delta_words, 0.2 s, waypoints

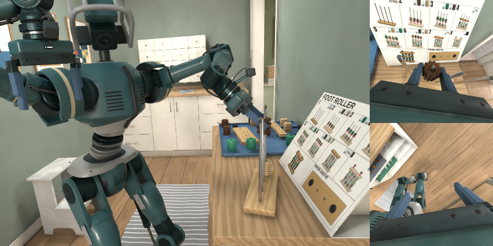R -292 63 535, 0 100 0, -58 0 -82, 110. L 223 198 712, 68 68 -27, -37 0 -93, 40. Base. Camera 408, -2 25 97, 100 7 0

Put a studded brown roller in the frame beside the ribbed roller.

R right 0 L right 1 down 26 away 1 tipaway 0 close 10 B500500500
